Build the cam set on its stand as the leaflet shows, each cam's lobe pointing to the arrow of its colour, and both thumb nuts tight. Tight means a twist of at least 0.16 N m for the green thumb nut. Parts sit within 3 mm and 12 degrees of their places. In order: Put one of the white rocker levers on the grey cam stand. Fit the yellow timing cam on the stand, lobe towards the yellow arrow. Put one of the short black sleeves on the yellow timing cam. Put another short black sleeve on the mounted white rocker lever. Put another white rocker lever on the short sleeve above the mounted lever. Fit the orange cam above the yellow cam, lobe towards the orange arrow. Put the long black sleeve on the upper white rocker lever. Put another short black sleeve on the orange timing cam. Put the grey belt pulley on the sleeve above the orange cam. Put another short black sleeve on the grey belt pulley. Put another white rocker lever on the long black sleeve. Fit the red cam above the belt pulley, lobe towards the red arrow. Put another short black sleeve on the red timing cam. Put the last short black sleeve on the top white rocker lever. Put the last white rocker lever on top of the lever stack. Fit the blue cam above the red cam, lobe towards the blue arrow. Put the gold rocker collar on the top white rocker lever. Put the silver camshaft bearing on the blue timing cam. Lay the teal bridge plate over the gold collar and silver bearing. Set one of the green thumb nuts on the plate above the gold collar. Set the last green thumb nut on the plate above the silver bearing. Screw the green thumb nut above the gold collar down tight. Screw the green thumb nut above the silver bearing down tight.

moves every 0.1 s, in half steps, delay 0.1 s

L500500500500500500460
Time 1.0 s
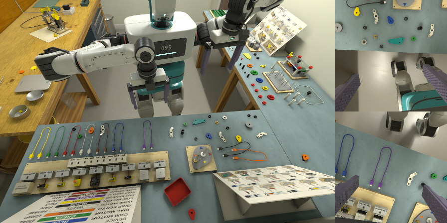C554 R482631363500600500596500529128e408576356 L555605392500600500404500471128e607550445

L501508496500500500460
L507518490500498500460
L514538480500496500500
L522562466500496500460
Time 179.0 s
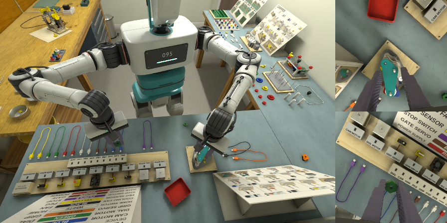C554 R452645319500600500415500448023e383589349 L540656316500600500419500558039e579587381

R573506496499430499500 L491462552e532472522
R578506497499426499500 L487494577500498500500e544480529
R579506496500424500500 L483520595501496501500e552492533
R579506496500424500500 L482534605e550504532
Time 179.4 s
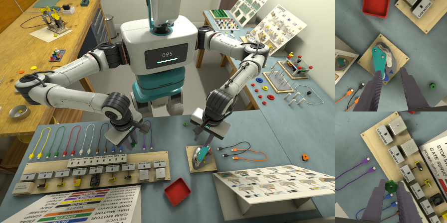C554 R467646319500600500452500412023e396587340 L538648327500600499418501557036e586581386

R578506494499426499500 L482536605503496500500e542502529
R576506496499426499500 L481538606
R576506496500424500500 L481540604501498501500
R576508496500424500500 L483550598501496501500
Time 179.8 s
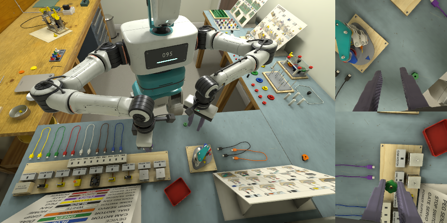C554 R485648318500600500508500400023e412587333 L534656351501600499416501555036e596581393

R579508496499424499500e572496486 L486560587
R578506494499426499500 L487570565503498500500
R576506496499426499500 L492574543
R576508496500424500500 L496576524e496536490
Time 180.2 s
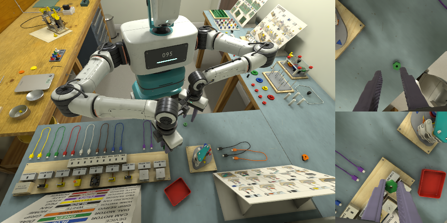C554 R502649317499600500562500421023e428587330 L530669369500600499415501553036e599586394

R578506494500424500500 L497572511e497534492
R579506496499424499500 L499554504e496528493
R578506497499424499500 L500534500
R573506496499426499500 L500514500
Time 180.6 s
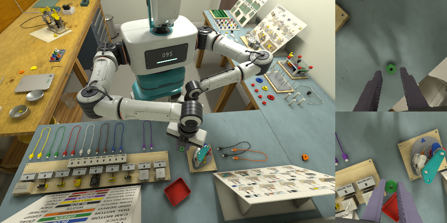C554 R519651317499600500595501468023e446588330 L530684373500600500415500553036e598594392

R571508496499432499500 L500504500
R559512496499444499500
R542516496499458499500
R521522498499476499500
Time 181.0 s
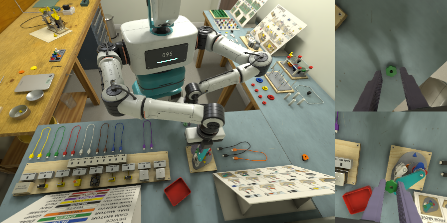C554 R535653316500600500598500519023e462590334 L530686372500600500415500553036e598595392

R507524498
R501516499
R500506500500500500500
hold
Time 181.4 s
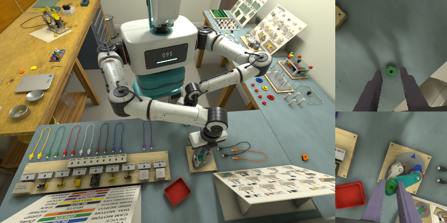C554 R538657316500600499596500529023e465593335 L530686372500600500415500553036e598595392

hold
R500502500
R501504501
R503508503
R501510501
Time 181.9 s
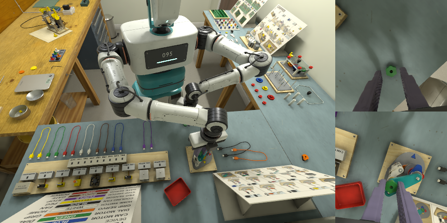C554 R538658316500600499596500529023e465593335 L530686372500600500415500553036e598595392

hold
R500504500
hold
hold
R497502500500534500500 L499510499
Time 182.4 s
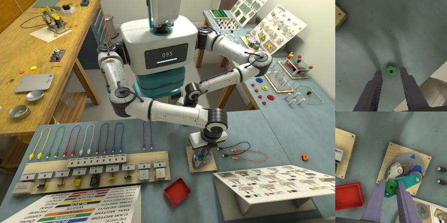C554 R538659316500600499596500529023e465593335 L530686373500600500415500553036e598595392

R497502500500570500500 L497518497500502500500
R499502499500594500500 L497522497
R499502499500608500500 L497520497500500500463
R499502499500616500500 L499512499
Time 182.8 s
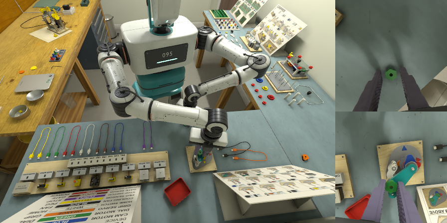C554 R538659316500600499597500474023e465593335 L529689372500600500416500554036e597597391

R499502499500616500500 L500504500
R499502499500614500500
R499502499499614499500
R499502499499616499500
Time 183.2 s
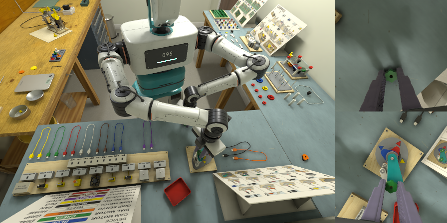C554 R538659316499600500541500409023e466593335 L529690372500600500415500553023e597598391

R499502499500616500500
R499502499500614500500
R499502499499614499500
R499502499499616499500
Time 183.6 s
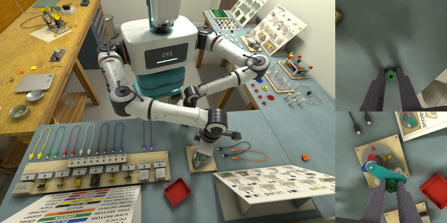C554 R538659317500600500456500410023e465593335 L529690372500600500415500553023e597598391

R497502497500616500500
R497502497500614500500
R497502497500614500500
R497502497500616500500
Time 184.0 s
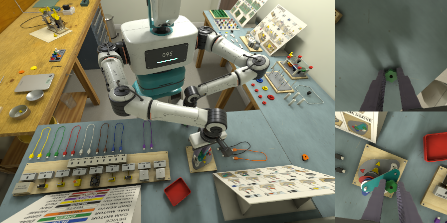C554 R538659317500600500403500477023e465592335 L529690372500600500415500553023e597598391

R497502497500616500500
R497502497500616500500e503492500
R497502497500614500500
R497502497500614500500
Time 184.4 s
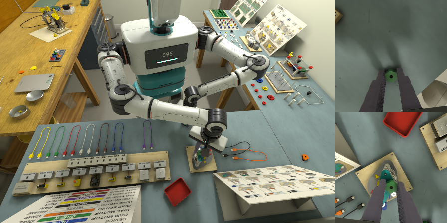C554 R538659317500600500420500561023e465591335 L529690372500600500415500553023e597598391

R497502497500610500510
R496502499500584500500
R496502499500552500500
R496502499500526500500
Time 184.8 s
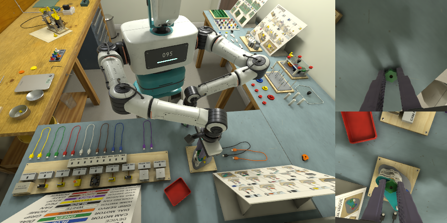C554 R538659316500600500479500598026e465590335 L529690372500600500415500553023e597598391

R500500500500508500500
hold
hold
hold
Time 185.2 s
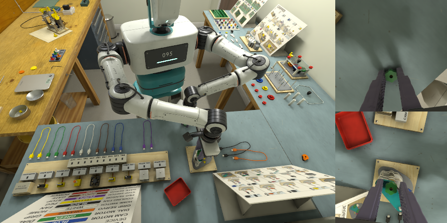C554 R538660316500600500486500599033e465590335 L529690372500600500415500553023e597598391

hold
R501500501500466500500
R501500501500430500500
R500500500500408500500
R499500499500394500500
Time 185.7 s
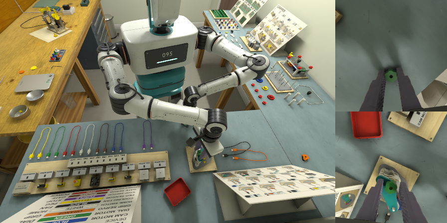C554 R538659317500600500453500588033e465590335 L529690372500600500415500553023e597598391

R499500499500388500500
R500500500500388500500
R500500500500388500500
R500500500500388500500
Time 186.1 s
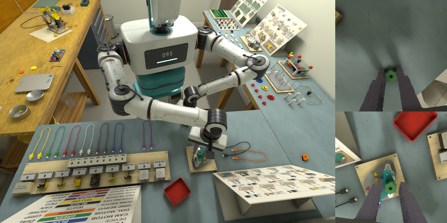C554 R538659316500600500403500523033e465591335 L529690372500600500415500553023e597598391

R500500500500388500500
R500500500500388500500
R500500500500388500500
R500500500500388500500
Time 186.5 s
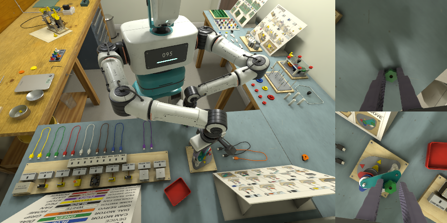C554 R538659316500600500419500441033e465592335 L529690372500600500415500553023e597598391

R500500500500388500500
R500500500500386500500
R500500500500386500500
R500500500500388500500
